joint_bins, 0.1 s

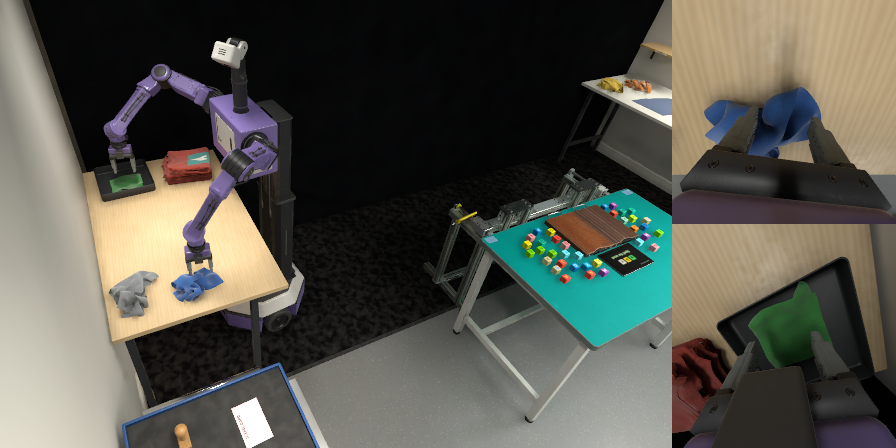R joints 122 58 29 94 -50 -62 -34, 508 -378 914, 4 11 -99, 94 -34 0, 74. L joints 129 40 3 110 105 34 -84, 423 365 852, 0 0 -100, -96 29 0, 70. Torso joints 810. Base. Camera 761 1651 2219, -47 -60 -65, -83 56 8

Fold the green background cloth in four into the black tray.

124 126 132 123 131 125 112 201 127 128 128 128 128 128 128 190 128 128 128 128
